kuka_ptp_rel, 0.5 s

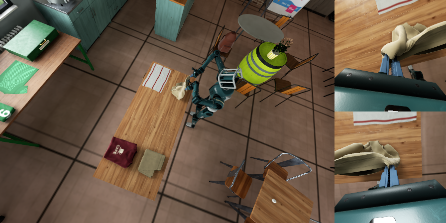R joints 114 44 -115 124 -102 70 -108, 444 -156 1099, 38 0 -93, 16 -99 7, 3. L joints 117 25 -116 118 82 -67 63, 442 71 1098, 38 1 -92, -46 -87 -20, 8. Torso joints 504. Base. Camera 555 1141 2724, 0 -37 -93, -92 -37 15

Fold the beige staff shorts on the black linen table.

R: PTP_REL {A1 6.35, A2 -2.93, A3 6.04, A4 -1.68, A5 7.22, A6 4.98, A7 -0.43}
R: GRIP(2.4)
L: PTP_REL {A1 7.09, A2 3.52, A3 4.81, A4 -0.12, A5 7.01, A6 -4.74, A7 -5.69}
L: GRIP(4.9)
SET_torso({t1 1.8})
